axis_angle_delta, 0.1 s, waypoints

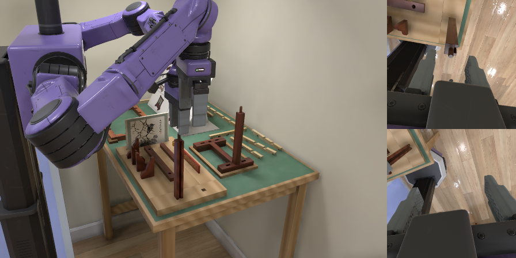R 349 -383 363, 0 0 -100, 0 -100 0, 94. L 367 -204 245, 0 0 -100, 19 -98 0, 46. Base. Camera 141 -1060 653, 27 86 -43, 96 -29 3

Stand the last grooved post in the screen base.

right position: 0.0 0.0 0.0
left position: 0.0 0.0 -2.3; rotation: 0.06 -0.96 -0.26 0.4
base: 0.0 0.0 0.0
